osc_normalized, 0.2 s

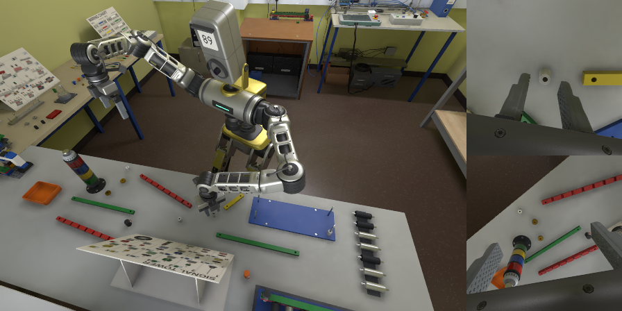R 442 -246 1184, 0 0 -100, 0 100 0, 110. L 421 175 829, 0 0 -100, -90 43 0, 36. Base. Camera 698 536 1665, -51 -43 -74, -61 79 -4

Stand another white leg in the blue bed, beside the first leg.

[0.000, 0.000, 0.000, 0.000, 0.000, 0.000, -1.00, -0.001, 0.003, -0.118, 0.000, 0.000, 0.000, 0.35, 0.000, 0.000, 0.000]
